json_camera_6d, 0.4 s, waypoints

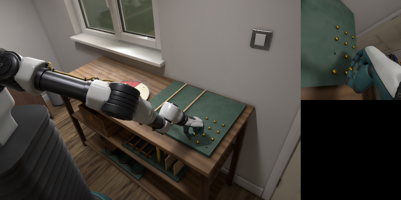R 215 172 985, 24 86 45, 90 -38 24, 3, tips 18 34 106, 19 58 108, 7 45 64, -10 42 58, -22 41 52. Base. Camera 814, -11 -79 -60
{"arm": {"position": [0.215, 0.172, 0.985], "rotation": [-0.372, -0.347, 0.861, 0.896, -0.377, 0.235], "gripper": 0.003, "thumb": [0.018, 0.034, 0.106], "index": [0.019, 0.058, 0.108], "middle": [0.007, 0.045, 0.064], "ring": [-0.010, 0.042, 0.058], "little": [-0.022, 0.041, 0.052]}, "base": [0.000, 0.000, 0.000]}

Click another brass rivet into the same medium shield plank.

{"arm": {"position": [0.130, 0.131, 1.048], "rotation": [-0.284, -0.377, 0.882, 0.934, -0.316, 0.166], "gripper": 0.000, "thumb": [0.018, 0.038, 0.104], "index": [0.019, 0.052, 0.105], "middle": [0.007, 0.045, 0.063], "ring": [-0.010, 0.042, 0.056], "little": [-0.022, 0.041, 0.051]}, "base": [0.000, 0.000, 0.000]}
